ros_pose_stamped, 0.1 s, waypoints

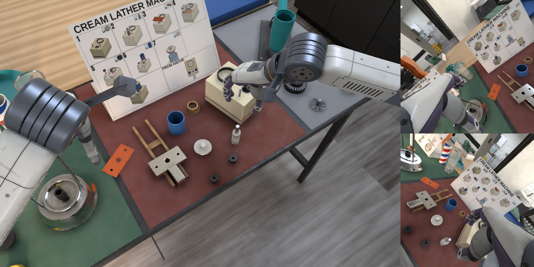R 574 -268 193, 0 0 -100, 93 36 0, 62, tips 15 8 124, 24 83 125, 6 86 125, -10 40 66, -21 39 60. L 604 103 309, 0 0 -100, -100 0 0, 96, tips 15 12 123, 21 -106 124, 4 -106 125, -13 -107 122, -28 -104 102. Camera 227 82 794, 45 -29 -84, -54 -84 0
right_pose: {position: {x: 0.5735, y: -0.2679, z: 0.1932}, orientation: {x: 0.567, y: 0.824, z: -0.002, w: 0.000}}
right_gripper: {position: 0.0617}
right_thumb: {thumb_x: 0.0150, thumb_y: 0.0076, thumb_z: 0.1244}
right_index: {index_x: 0.0239, index_y: 0.0828, index_z: 0.1254}
right_middle: {middle_x: 0.0058, middle_y: 0.0859, middle_z: 0.1254}
right_ring: {ring_x: -0.0100, ring_y: 0.0401, ring_z: 0.0664}
right_little: {little_x: -0.0212, little_y: 0.0390, little_z: 0.0598}
left_pose: {position: {x: 0.6039, y: 0.1029, z: 0.3089}, orientation: {x: 0.707, y: -0.707, z: 0.000, w: 0.000}}
left_gripper: {position: 0.0960}
left_thumb: {thumb_x: 0.0150, thumb_y: 0.0120, thumb_z: 0.1231}
left_index: {index_x: 0.0211, index_y: -0.1056, index_z: 0.1242}
left_middle: {middle_x: 0.0040, middle_y: -0.1062, middle_z: 0.1253}
left_ring: {ring_x: -0.0126, ring_y: -0.1069, ring_z: 0.1215}
left_little: {little_x: -0.0282, little_y: -0.1044, little_z: 0.1022}

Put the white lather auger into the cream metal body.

right_pose: {position: {x: 0.5745, y: -0.2680, z: 0.1572}, orientation: {x: 0.538, y: 0.843, z: -0.002, w: 0.001}}
right_gripper: {position: 0.0412}
right_thumb: {thumb_x: 0.0150, thumb_y: 0.0196, thumb_z: 0.1244}
right_index: {index_x: 0.0239, index_y: 0.0728, index_z: 0.1254}
right_middle: {middle_x: 0.0058, middle_y: 0.0739, middle_z: 0.1254}
right_ring: {ring_x: -0.0101, ring_y: 0.0403, ring_z: 0.0662}
right_little: {little_x: -0.0209, little_y: 0.0391, little_z: 0.0598}
left_pose: {position: {x: 0.6039, y: 0.1030, z: 0.3090}, orientation: {x: 0.707, y: -0.707, z: 0.000, w: 0.000}}
